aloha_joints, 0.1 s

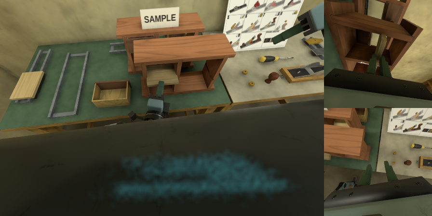R joints 69 82 -27 124 -95 89 19, 426 -403 304, 48 7 -87, 31 -94 10, 36. L joints 54 18 -88 117 -51 -77 -8, 426 -46 135, 95 -30 2, -2 1 100, 11. Torso joints 478. Base. Head -8 63. Camera 127 -9 529, 46 -6 -89, -13 -99 0
[0.940, 0.307, -1.541, 2.045, -0.889, -1.347, -0.148, 0.10, 1.213, 1.433, -0.471, 2.167, -1.650, 1.558, 0.324, 0.32, 0.478, 0.000, 0.000, 0.000, -0.134, 1.091]

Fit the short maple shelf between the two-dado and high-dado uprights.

[0.964, 0.307, -1.508, 1.991, -0.863, -1.293, -0.119, 0.00, 1.213, 1.433, -0.471, 2.166, -1.651, 1.558, 0.323, 0.32, 0.478, 0.000, 0.000, 0.000, -0.133, 1.090]
